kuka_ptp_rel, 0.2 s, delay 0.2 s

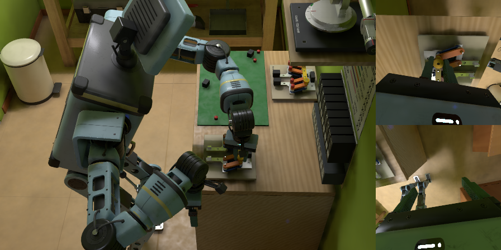R joints 108 87 -69 133 -80 101 -133, 329 -383 221, 0 0 -100, 0 -100 0, 110. L joints 105 -2 -91 75 -99 86 156, 477 -86 76, 0 -1 -100, -98 21 0, 23. Torso joints 427. Base. Camera 417 -1182 1563, -7 64 -76, 100 5 -5

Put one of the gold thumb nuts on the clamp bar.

L: PTP_REL {A1 0.48, A2 0.06, A3 -0.63, A4 -0.04, A5 0.87, A6 -0.65, A7 -25.53}
L: GRIP(0.0)
